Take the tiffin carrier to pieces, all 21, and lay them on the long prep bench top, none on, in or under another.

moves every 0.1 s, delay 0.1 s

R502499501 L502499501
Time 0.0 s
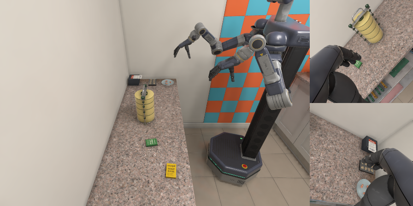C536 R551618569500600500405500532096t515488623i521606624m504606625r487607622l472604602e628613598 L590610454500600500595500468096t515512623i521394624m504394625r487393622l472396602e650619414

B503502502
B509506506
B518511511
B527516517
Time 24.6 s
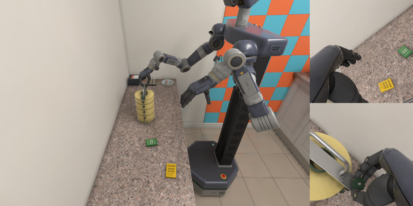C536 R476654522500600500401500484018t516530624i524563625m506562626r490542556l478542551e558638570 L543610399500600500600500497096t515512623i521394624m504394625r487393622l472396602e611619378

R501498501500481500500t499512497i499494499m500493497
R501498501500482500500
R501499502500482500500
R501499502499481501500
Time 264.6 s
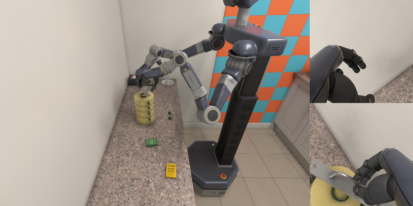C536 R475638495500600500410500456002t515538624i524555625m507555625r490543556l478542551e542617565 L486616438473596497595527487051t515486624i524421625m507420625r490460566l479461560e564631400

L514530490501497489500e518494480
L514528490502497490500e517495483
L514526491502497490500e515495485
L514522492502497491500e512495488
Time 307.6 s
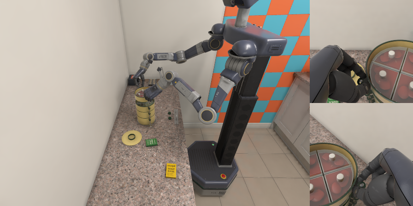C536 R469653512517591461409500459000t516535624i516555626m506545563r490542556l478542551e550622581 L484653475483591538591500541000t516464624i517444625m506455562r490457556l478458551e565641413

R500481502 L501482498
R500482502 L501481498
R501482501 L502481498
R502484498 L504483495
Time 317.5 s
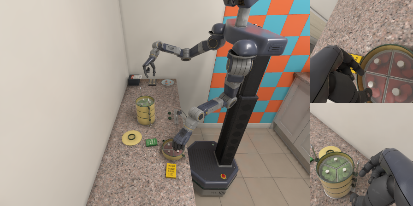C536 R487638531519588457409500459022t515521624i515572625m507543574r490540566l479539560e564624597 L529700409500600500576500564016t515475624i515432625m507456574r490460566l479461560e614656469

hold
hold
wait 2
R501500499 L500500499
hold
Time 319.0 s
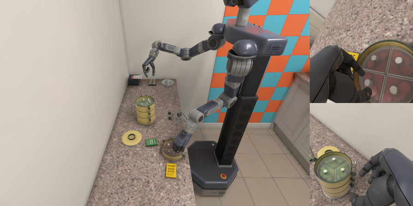C536 R486638531519588457409500459022t515521624i515572625m507543574r490540566l479539560e564624597 L529705409500600500577500564012t515472624i516435625m506456574r490460566l479460559e614656469

L502510499t501491498i501509498m500500497r500500497l500500498
L501506500t499501500i499499500m500500501r500500501l501500500
L501502500t499504501m500500501r500500501
Lt499506502l500500501
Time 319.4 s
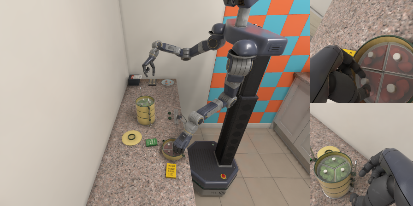C536 R487638531519588457409500459022t515521624i515572625m507543574r490540566l479539560e564624597 L529708409500600500577500564009t515471623i516437624m506457574r490460566l479461559e614656469

Lt500503501i499495501
Lt500500501i499498500
L500500498t501494499i501504499m500500499r500500499
Lt501489498i501510498m500500497r500500497l501500497
L500501498t501487496i502512497
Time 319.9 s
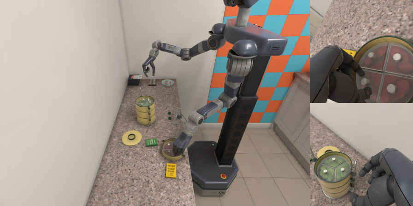C536 R486638531519588457409500459022t515521624i515572625m507543574r490540566l479539560e564624597 L529708409500600500576500564005t515468624i516438624m506457573r490460565l479461559e614656469

Lm500500497r500500497
Lt501492498i501507498m500500497r500500497l501500498
Lm500500497l500500498
Lm500500497r500500497l500500498
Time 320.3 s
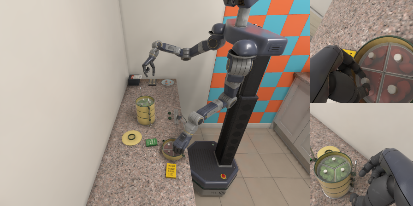C536 R486638531519588457409500459022t515521624i515572625m507543574r490540566l479539560e564624597 L529708409500600500576500564001t516465623i516441624m506456569r490460561l479461555e614656469

Lt500492498i501508498m500500497r500500497l500500498
Lm500500497l500499498
Lt500491498m500500497r500499498l500499498
L501499500
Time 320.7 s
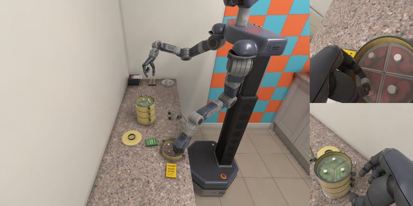C536 R486638531519588457409500459022t515521624i515572625m507543574r490540566l479539560e564624597 L529708409500600500576500564001t515465623i516441624m507456565r491460558l479460553e614656469

L501494500t501490497i501509497m500499498r499499498l500499498
L501489500
L501487499
L501486499i502510497m500499499r500498499l500499499
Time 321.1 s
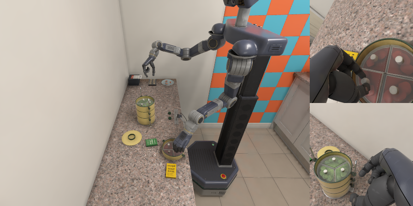C536 R486638531519588457409500459022t515521624i515572625m507543574r490540566l479539560e564624597 L529705409500600500576500564001t515464624i516441624m507455564r490459557l478459551e614656469

L501485499
L501486499
L501487499
L501487499
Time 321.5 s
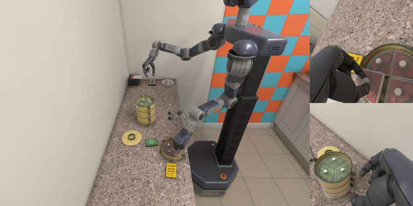C536 R486638531519588457409500459022t515521624i515572625m507543574r490540566l479539560e564624597 L529699408500600500576500564002t515464624i516441625m507455563r490457556l478458550e614657468

L501488500
L500489501
L500493500
hold
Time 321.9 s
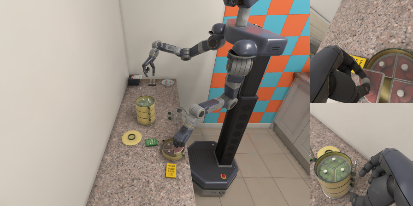C536 R486638531519588457409500459022t515521624i515572625m507543574r490540566l479539560e564624597 L529694409500600500577500564002t515464624i516441625m507454563r490457556l478458550e614657466

hold
hold
L494500496500501500500
L485500493
L477499489500502500500
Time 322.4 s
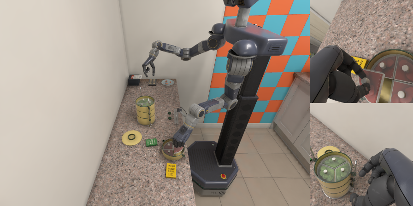C536 R487638531519588457409499459022t515521624i515572625m507543574r490540566l479539560e564624597 L527694407500600500577500564002t515464624i516441625m507455563r490457556l478458550e613659460

L472499487500503500500
L468498485500504501500
L467498484500504501500
L467498485500504500500e480495444
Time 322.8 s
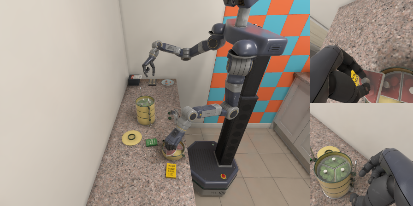C536 R486638531519588457409500459022t515521624i515572625m507543574r490540566l479539560e564624597 L513694402500600500580500560002t515464624i516441625m507455563r490457556l478458550e606661438

L468498486500504500500e479491449
L468499486500503501500
L467499487500503501500
L467499487500504501500
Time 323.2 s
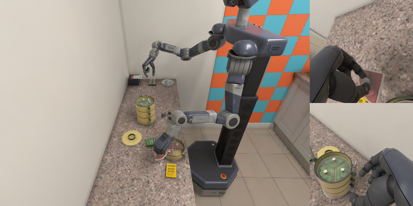C536 R486638531519588457409500459022t515521624i515572625m507543574r490540566l479539560e564624597 L498694395500600500583500556002t515464624i516441625m507455563r490457556l478458550e595656418

L468500487500504501500
L470503487500503501500
L473506487500503501500
L476510489500504501500
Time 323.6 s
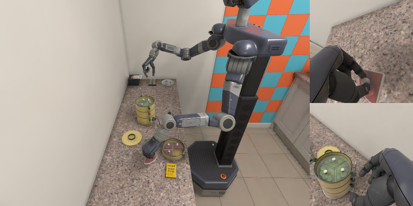C536 R486638531519588457409500459022t515521624i515572625m507543574r490540566l479539560e564624597 L483695389500600500586500551002t515464624i516441625m507455563r490457556l478458550e583649409

L478513490500504501500t502491497
L481515492500503501500
L483516493500503501500
L486515495499503501500
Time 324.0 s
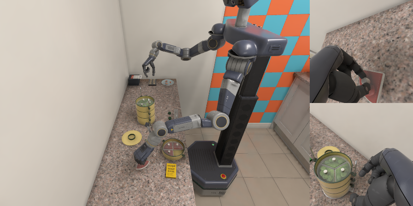C536 R486638531519588457409500459022t515521624i515572625m507543574r490540566l479539560e564624597 L473701385500600501589499546002t516465624i516441625m507455563r490457556l478458550e574643407

L490511496499502501500
L496506498
hold
hold
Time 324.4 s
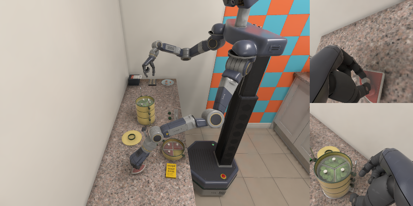C536 R486638531519588457409500459022t515521624i515572625m507543574r490540566l479539560e564624597 L469706383500600500590500544002t516465624i516441625m507455563r490457556l478458550e570641407

hold
hold
hold
L501500501
hold
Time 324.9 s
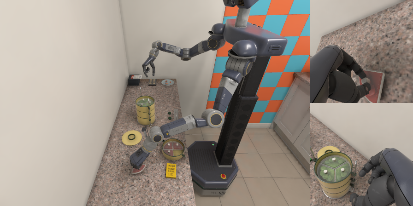C536 R486638531519588457409500459022t515521624i515572625m507543574r490540566l479539560e564624597 L469706383500600500590501544002t516465624i516441625m507455563r490457556l478458550e570641407

hold
hold
L501500501
L501503501
L501504501
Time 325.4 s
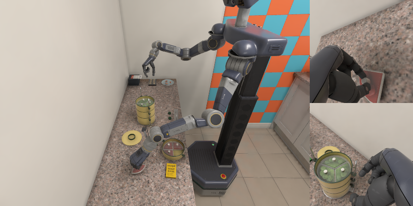C536 R486638531519588457409500459022t515521624i515572625m507543574r490540566l479539560e564624597 L469706384500600500590501544002t516465624i516441625m507455563r490457556l478458550e570641408

L501503501
L501503500
L501504500
L501503501
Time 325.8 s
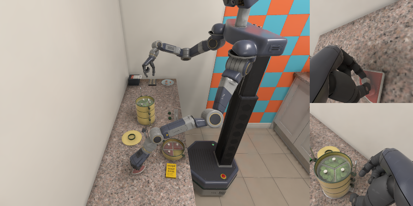C536 R486638531519588457409500459022t515521624i515572625m507543574r490540566l479539560e564624597 L469709384500600500590500544002t516465624i516441625m507455563r490457556l478458550e569641408

L501503501
hold
hold
hold
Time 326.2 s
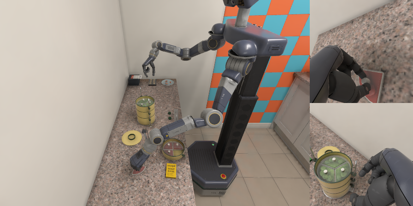C536 R486638531519588457409500459022t515521624i515572625m507543574r490540566l479539560e564624597 L469710384499600500590501544003t516466624i516441625m507455563r490457556l478458550e569641408

Lt501492498i501508498
Lt500497499i500503499
Lt500501500i500499500
Lt500502500i500498500
Lt500503500i500497500
Lt500504500i500496500
Lt499508500i499493500m500502504r500500503l500502504
Lt499509501m500501506r500501504l500501503
Lt499508501i499495501m500500506r500502507l501502506
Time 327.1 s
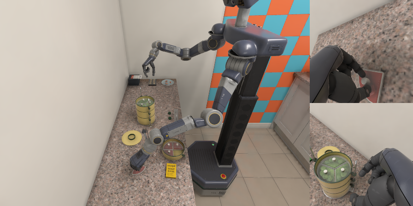C536 R486638531519588457409500459022t515521624i515572625m507543574r490540566l479539560e564624597 L469710384500600500590500544009t516470624i516436625m507455563r490457556l478459551e569641408

Lt499506501m500500506r500501504l501501502
L501498500i500500501m500501505r500499504l500500502
L502491500r500500502l500500502e501497495
L502482500t500499500m500500502r500500502
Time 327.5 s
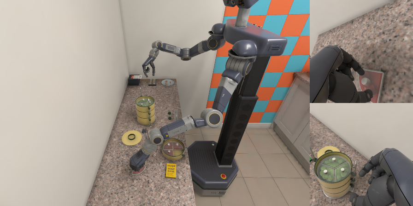C536 R486638531519588457409500459022t515521624i515572625m507543574r490540566l479539560e564624597 L469709384500600500590500544019t514478625i515431626m507457572r490458563l478460556e570641407

L503473502t501497500i500500499m500500502
L507471507r500501501l500500502
L519478516500498500500r500501501
L530489526500496500500r500501501
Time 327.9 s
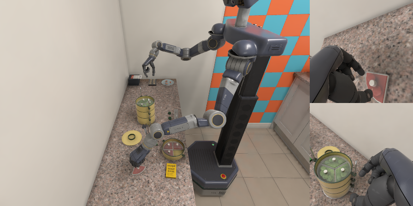C536 R486638531519588457409500459022t515521624i515572625m507543574r490540566l479539560e564624597 L471700385499600500590501544017t515476625i516432625m507457574r490459565l478460558e573642406

L535495530500495499500
L536497531500495499500l501501500
L536499531500495500500
L537499531501496500500e530517526
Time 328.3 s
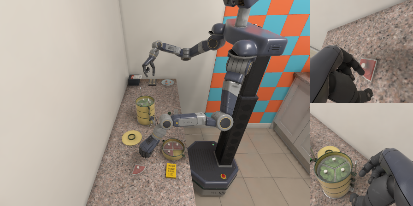C536 R487638531519588457409500459022t515521624i515572625m507543574r490540566l479539560e564624597 L485696397499600499586501550016t515476625i516432625m507457574r490460566l478461559e587652414

L537499530501496499500
L537498530500495499500
L537498531500495499500
L536500530500496499500
